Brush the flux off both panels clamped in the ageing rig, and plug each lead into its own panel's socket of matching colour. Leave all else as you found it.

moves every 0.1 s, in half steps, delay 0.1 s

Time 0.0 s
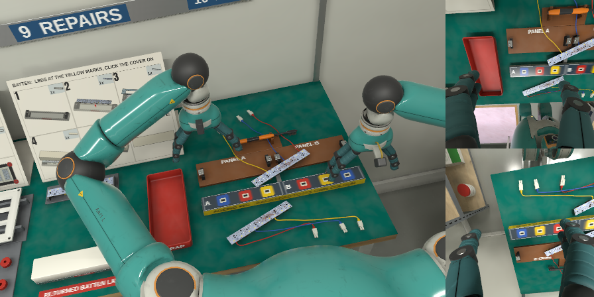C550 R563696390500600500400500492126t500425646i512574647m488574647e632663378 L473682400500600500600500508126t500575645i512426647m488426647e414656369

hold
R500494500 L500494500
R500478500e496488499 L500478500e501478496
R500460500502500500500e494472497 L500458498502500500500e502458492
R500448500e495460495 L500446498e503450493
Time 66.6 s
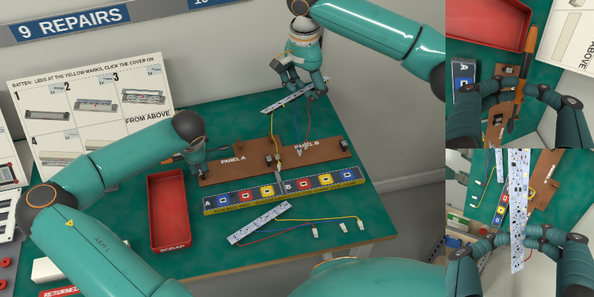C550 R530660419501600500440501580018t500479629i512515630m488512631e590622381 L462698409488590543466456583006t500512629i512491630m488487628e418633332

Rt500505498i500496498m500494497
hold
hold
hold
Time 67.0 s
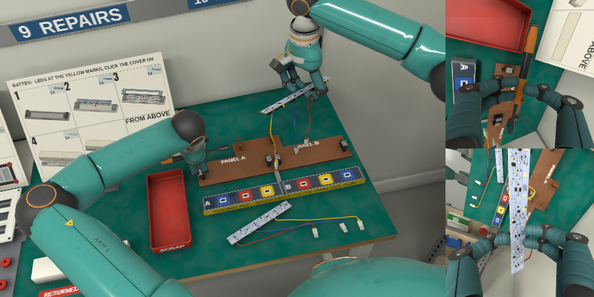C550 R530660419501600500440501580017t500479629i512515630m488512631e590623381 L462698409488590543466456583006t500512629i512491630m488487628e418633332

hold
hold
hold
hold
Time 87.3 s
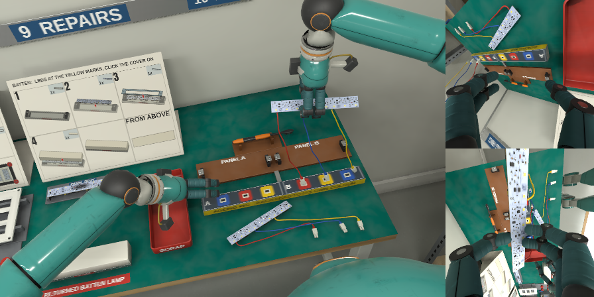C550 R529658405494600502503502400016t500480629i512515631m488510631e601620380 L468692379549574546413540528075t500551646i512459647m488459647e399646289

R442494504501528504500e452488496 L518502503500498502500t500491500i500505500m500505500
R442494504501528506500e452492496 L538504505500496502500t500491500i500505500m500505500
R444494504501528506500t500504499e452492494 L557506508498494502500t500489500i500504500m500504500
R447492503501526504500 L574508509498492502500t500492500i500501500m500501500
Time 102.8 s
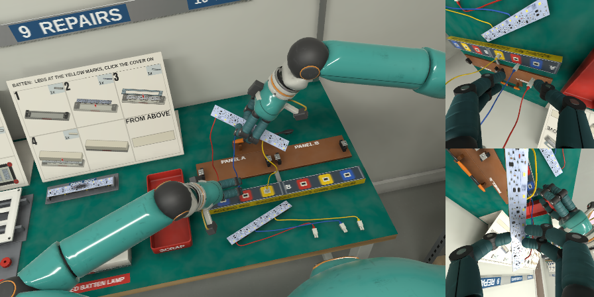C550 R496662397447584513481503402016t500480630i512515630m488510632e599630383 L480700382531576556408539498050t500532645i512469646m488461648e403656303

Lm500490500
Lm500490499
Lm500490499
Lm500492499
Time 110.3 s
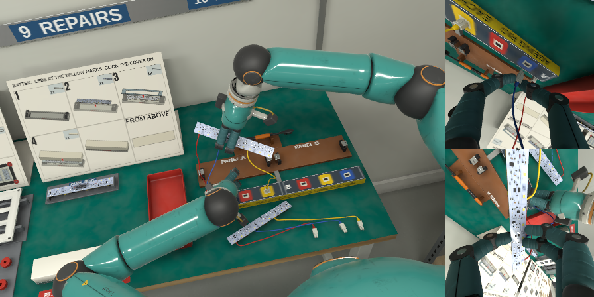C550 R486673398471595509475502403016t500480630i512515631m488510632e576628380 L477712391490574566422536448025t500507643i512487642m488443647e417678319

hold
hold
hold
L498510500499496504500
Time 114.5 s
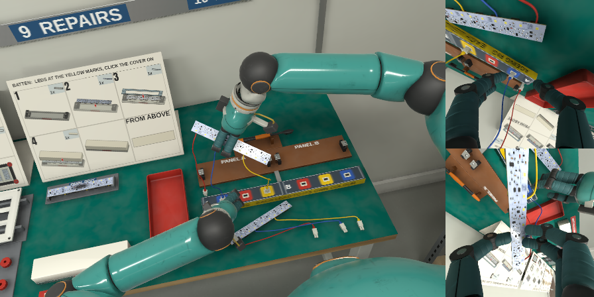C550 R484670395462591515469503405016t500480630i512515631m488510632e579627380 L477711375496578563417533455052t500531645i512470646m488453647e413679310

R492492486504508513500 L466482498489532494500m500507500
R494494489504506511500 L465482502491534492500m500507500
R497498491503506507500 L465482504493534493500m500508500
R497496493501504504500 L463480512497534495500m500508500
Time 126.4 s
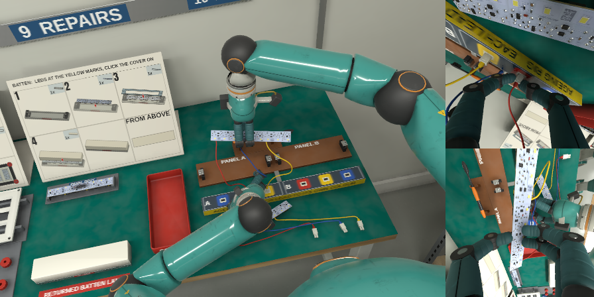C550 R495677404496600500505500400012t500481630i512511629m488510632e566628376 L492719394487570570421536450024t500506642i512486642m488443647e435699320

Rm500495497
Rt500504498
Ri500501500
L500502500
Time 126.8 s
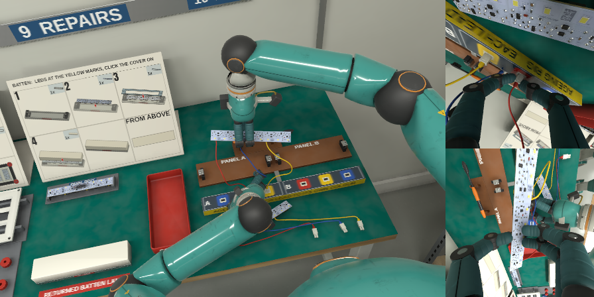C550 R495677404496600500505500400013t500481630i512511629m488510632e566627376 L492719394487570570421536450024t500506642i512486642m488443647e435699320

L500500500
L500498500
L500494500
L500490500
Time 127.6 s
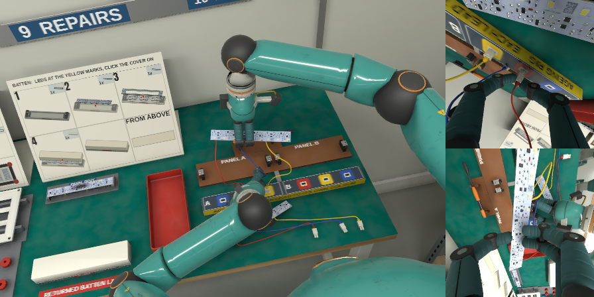C550 R495677404496600500505500400013t500480630i512511629m488510631e566627376 L492716394487570570421536450025t500507643i512487642m488443647e435699322

L498494498
L490498498
L482500497
L476504496
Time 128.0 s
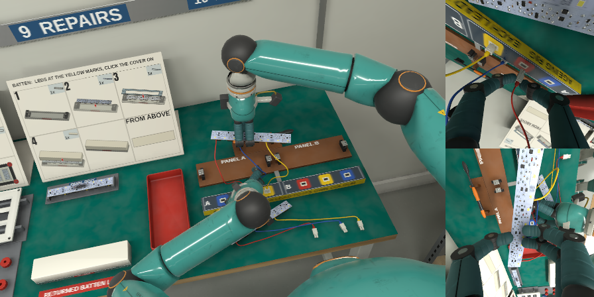C550 R495677404496600500505500400012t500482630i512511629m488510631e566627376 L490714393487570570421536450025t500507643i512487642m488443647e435698322

L476506496
L480508496
L486510498
L492506499
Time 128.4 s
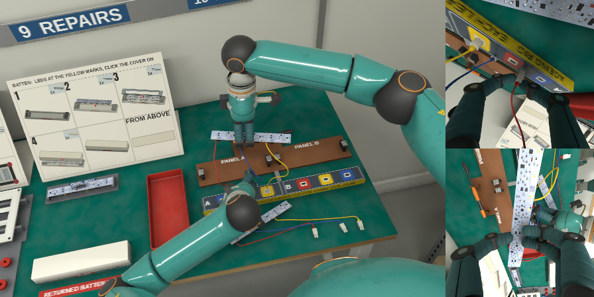C550 R495677404496600500505500400012t500482630i512511629m488510631e566627376 L486716392487570570421536450025t500507643i512487642m488443647e431697318

hold
L500500500
hold
Lt500495498i500506497
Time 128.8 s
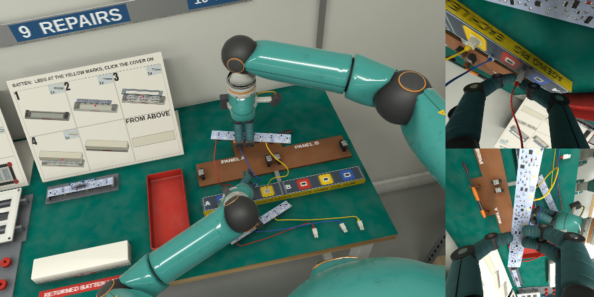C550 R495677404496600500505500400012t500482630i512511629m488510631e566627376 L485716392487570570421536450025t500507643i512487642m488443647e430697317

Lt500498499i500502499
Lt500501500i500499500m500499500
L500498498t500502500i500498500m500497500
L501494494t500504500i500497500m500496500
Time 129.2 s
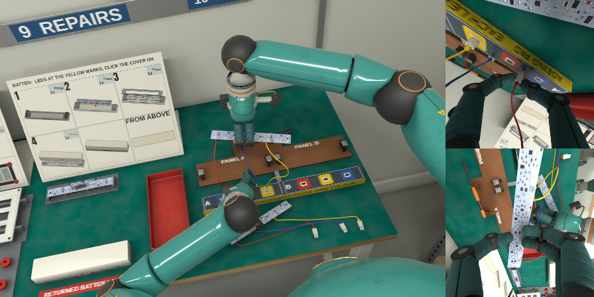C550 R495677404496600500505500400012t500481630i512511629m488510631e566627376 L485716392487570570421536450027t500508643i512486642m488442647e430697317

L502492486m500498500
L504490478m500501500e496496501
R498498500501500504500 L506488468500504500500t500512502i500491503m500504500
R496492497501502506500 L504484464498510500500t500518502i500489503m500506500
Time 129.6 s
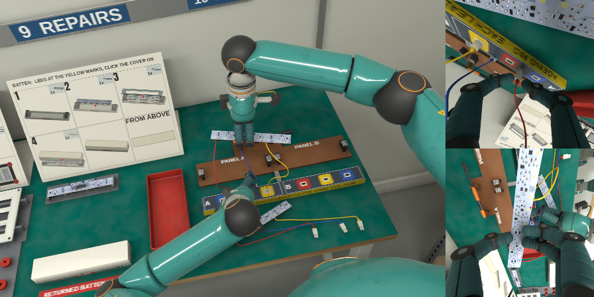C550 R495677404496600500505500400012t500482630i512511629m488510631e566628376 L486714389488570570421536450033t500512643i512483642m488441647e429697317

R497488495503504509500 L498482465494520499500t500517502i500489503m500507500
R497486493504504513500 L493480468492530497500t500511501i500493502m500508500
R495484491503504517500 L490478476492534497500m500508500
R494480489502504521500e541492511 L487478481492534497500t500503500i500498501m500507500
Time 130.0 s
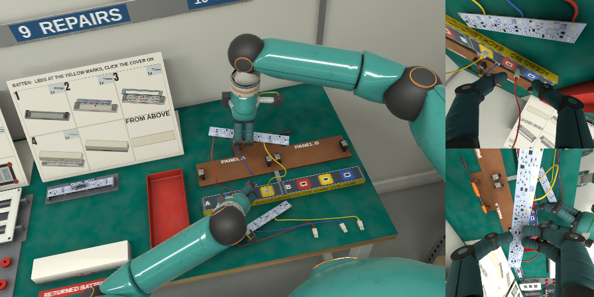C550 R494674403488599503502503400012t500482630i512511629m488510631e571627378 L486710381501573568414535463052t500529645i512472646m488449646e422692312

R494476489504506525500 L483476491492534497500m500507500
R494472489506506525500 L478472500492534497500t500501500i500499500m500507500
R494472489504506525500 L475472504491534496500i500499500m500507500
R494478489502506523500 L475472506492534497500m500508500
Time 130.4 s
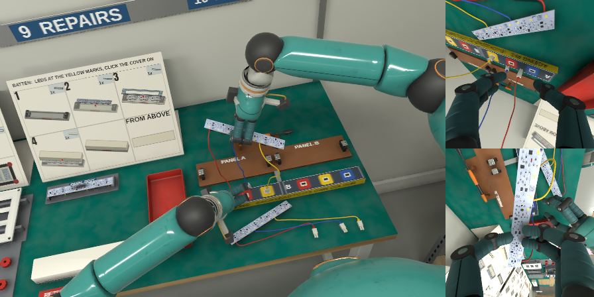C550 R492669400470595507497507400012t500482630i512511629m488510631e581626380 L482704379520577561408536485051t500531645i512470646m488457646e411680305

R495484491503504517500 L479476506494528497500m500508500
R495484493503502515500 L485484503496518497500m500508500
R495488495502502511500 L494492501498508498500m500507500
R496494497501502508500 Lm500505500
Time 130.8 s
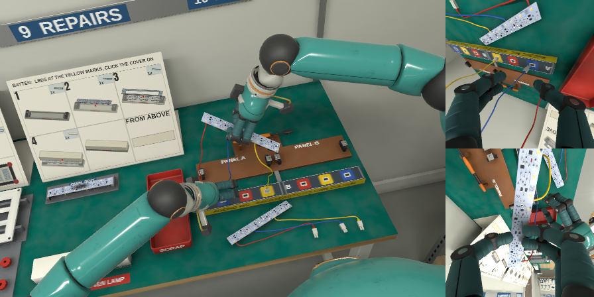C550 R491665398458590511493509401012t500482630i512511629m488510631e588627382 L478700380532578554407537500047t500531645i512470646m488465647e405669300

R498496498
hold
hold
hold
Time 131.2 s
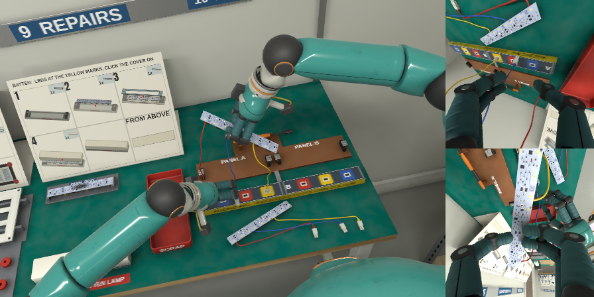C550 R490664398456589511492508401012t500482630i512511629m488510631e589627382 L478700380532578553407538500045t500531645i512470646m488469647e405669300

Lt500501500i500499500m500492500
Lm500490501
Lm500490501
Lm500490500
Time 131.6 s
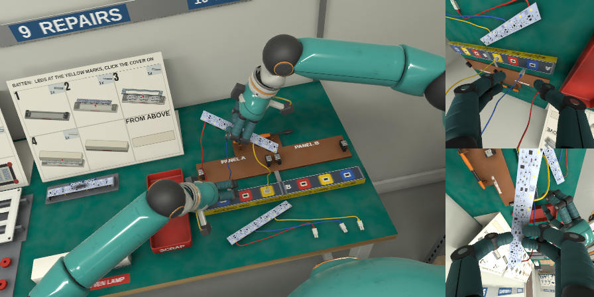C550 R490664398456589511492508401012t500482630i512511629m488510631e589627382 L478700380532578553407538500049t500532645i512469646m488462647e405669300

Lm500490500
Lm500490499
Lm500490499
Lm500491499
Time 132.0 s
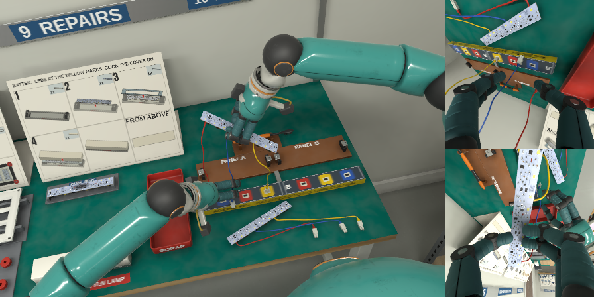C550 R490664398456589511492508401012t500482630i512511629m488510631e589627382 L478700380532578553407538500055t500532645i512469646m488451647e405669300

hold
Lm500495500
hold
hold
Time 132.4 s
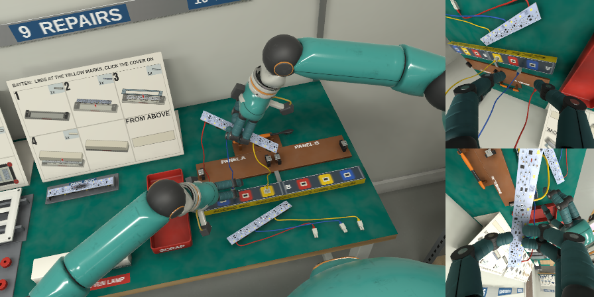C550 R490664398456589511493508401012t500482630i512511629m488510631e589627382 L478700380532578553407538500059t500532645i512469646m488443646e405669300

hold
hold
hold
hold
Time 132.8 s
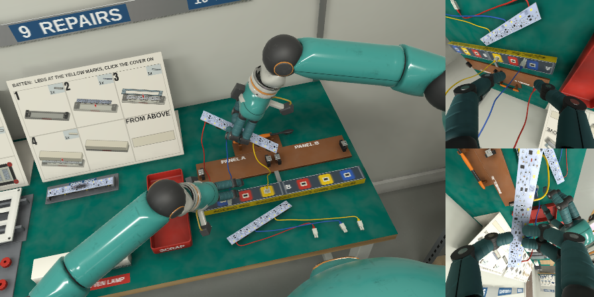C550 R490664398456589511493508401012t500482630i512511629m488510631e589627382 L478700380532578553407538500059t500532645i512469646m488442647e405669300

hold
hold
hold
hold
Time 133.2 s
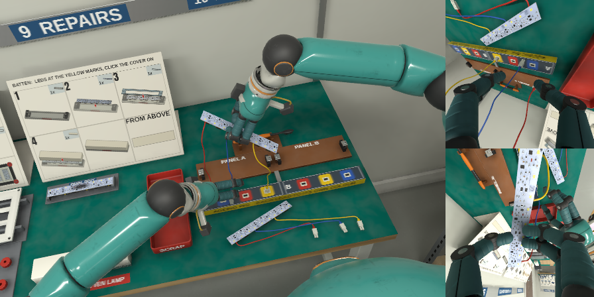C550 R490664398456589511493508401012t500482630i512511629m488510631e589627382 L478700380532578553407538500059t500532645i512469646m488442647e405669300

hold
hold
hold
hold
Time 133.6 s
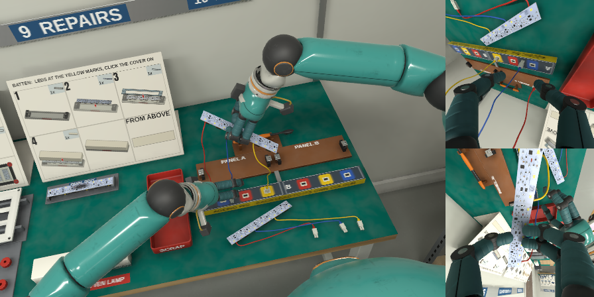C550 R490664398456589511493508401012t500482630i512511629m488510631e589627382 L478700380532578553407538500059t500532645i512469646m488442647e405669300

hold
hold
hold
hold
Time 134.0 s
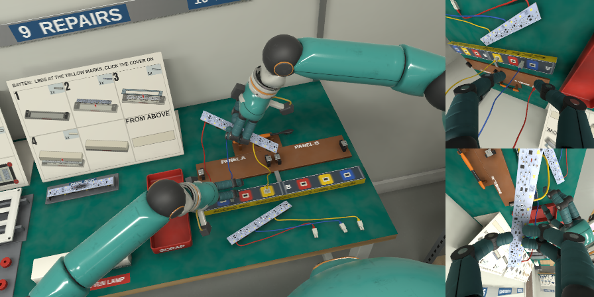C550 R490664398456589511493508401012t500482630i512511629m488510631e589627382 L478700380532578553407538500059t500532645i512469646m488442647e405669300

hold
hold
hold
L504504503500492500500
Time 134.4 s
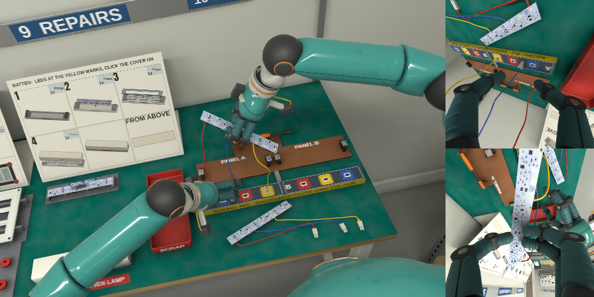C550 R490664398456589511493508401012t500482630i512511629m488510631e589627382 L478700380532578553407538500059t500532645i512469646m488442647e405669300

L507510505500484498500
L511516508500476498500
L515518509502468500500
L517520509502466500500
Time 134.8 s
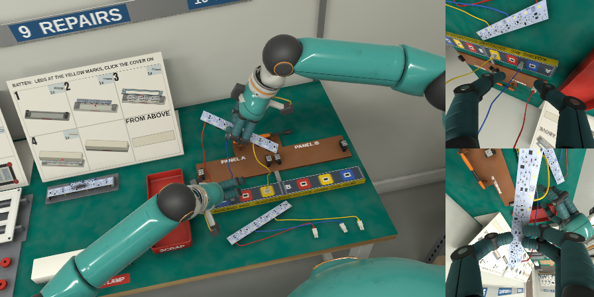C550 R490664398456589511492508401012t500482630i512511629m488510631e589627382 L480703382524578558409538487059t500532645i512469646m488442647e407673303

L515520509502466498500
L512520510502466498500
L512518512502468498500
L512520514500476500500
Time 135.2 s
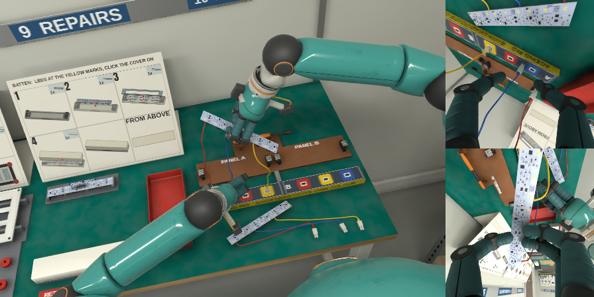C550 R490664398456589511492508401012t500482630i512511629m488510631e589627382 L483707384509577563415540465059t500532645i512469646m488442647e414683310

L507524516500486500500
L503524519500494500500
L499524518500498500500
L500520514
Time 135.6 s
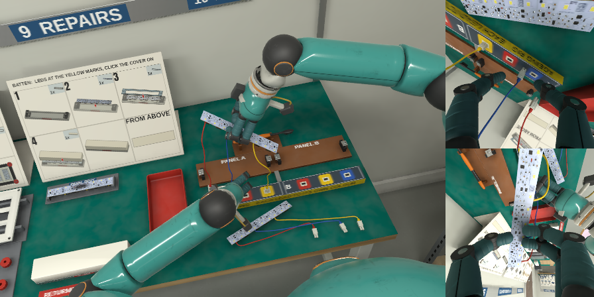C550 R490664398456589511492508401012t500482630i512511629m488510631e589627382 L484712388503577564419540456059t500532645i512469646m488442647e420688314

L498514510
L499506506
hold
hold
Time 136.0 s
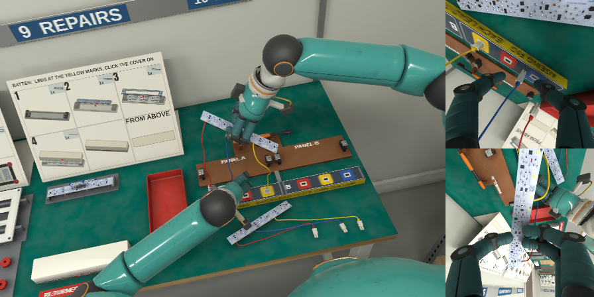C550 R490664398456589511493508401012t500482630i512511629m488510631e589627382 L484714390503577564419540457059t500532645i512469646m488442647e421689314

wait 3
Lt500495502i500504501
Lt500489498i500509498
Lt500488498i500509498
Lt500487497i500509498
Lt500490498i500509497
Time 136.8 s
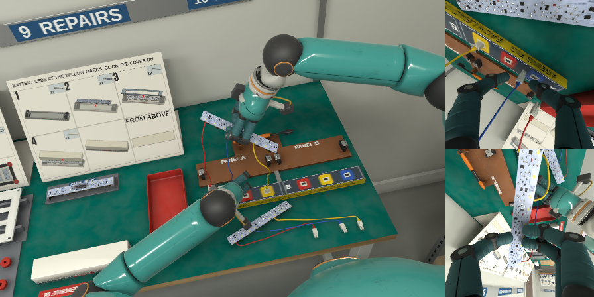C550 R490664398456589511492508401012t500482630i512511629m488510631e589627382 L484714390503577564419540457045t500522644i512477645m488442647e421689314

Lt500490498i500509497
Lt500491498i500509497
Lt500491498i500509497
Lt500491497i500509496
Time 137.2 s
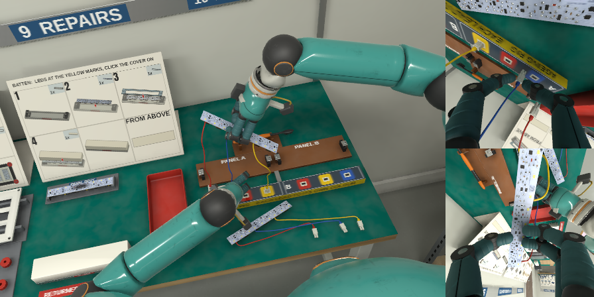C550 R490664398456589511492508401012t500482630i512511629m488510631e589627382 L484714390503577564419540457029t500511642i512486642m488442647e421689314

L502500500t500492498i500509496
Lt500492498
hold
hold
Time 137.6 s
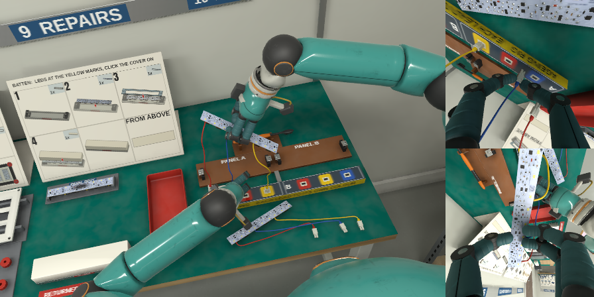C550 R490664398456589511492508401012t500482630i512511629m488510631e589627382 L484714390503577564419540457026t500508643i512488641m488442647e421690314

R498504500 L496498501502498500500
R494508501 L494496501504496503500
R487514502500500498500 L489496502505494505500
R486518501 L487494502505492505500
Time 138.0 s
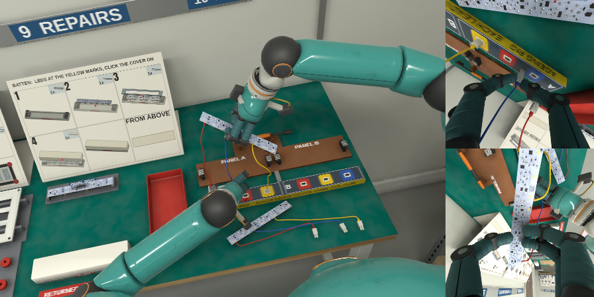C550 R489665398456589511492508401012t500482630i512511629m488510631e588628382 L483714390501575566420540456025t500508643i512488641m488442647e421690314

R481522503500500498500 L486494501505490505500
R479526504501502496500 L487496502507490505500
R481524503 L487496504507492505500
R485518503498500498500 L486498501507492505500
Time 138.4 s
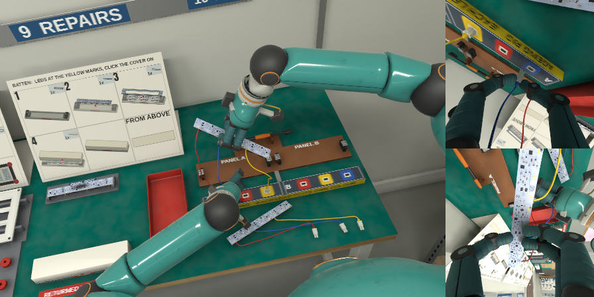C550 R485671399458590511492509401012t500482630i512511629m488510631e583630381 L480713391493572569421539452025t500508643i512488641m488442647e421690314

R489514502 L489498502505494505500
R492512501 L494500501504496503500
L496500501502496502500
hold
